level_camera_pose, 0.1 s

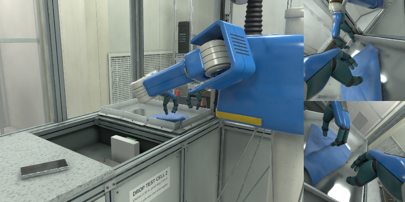R 240 360 1481, -4 100 4, -73 -5 68, 30, tips 15 24 125, 21 69 126, 4 69 126. L 99 372 1418, 1 100 2, -79 2 -61, 35, tips 15 -22 124, 21 -72 125, 4 -72 125. Base. Camera 418, 0 21 98, 100 1 0
R560590620496600504427495568030t500500500i500500500m500500500 L525593605501600502421502439035t500500500i500500500m500500500 B500500500

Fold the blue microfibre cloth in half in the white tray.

L525597605501600501420501440035
